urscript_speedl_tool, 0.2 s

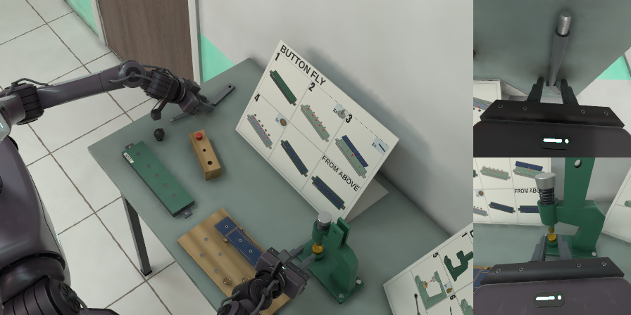R 162 1288 673, 61 41 68, 75 -1 -67, 22. L -86 1372 1210, 58 75 33, -50 0 87, 34. Base. Camera 1388, 0 80 59, 100 0 0

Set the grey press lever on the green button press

speedl(in_tool([0.002, -0.001, -0.001, 0.00, 0.00, 0.00]), a=5) # right
rq_move(203) # right
speedl(in_tool([0.000, 0.000, 0.000, 0.00, 0.00, 0.00]), a=5) # left
rq_move(249) # left
set_base([0.000, 0.000, 0.00])
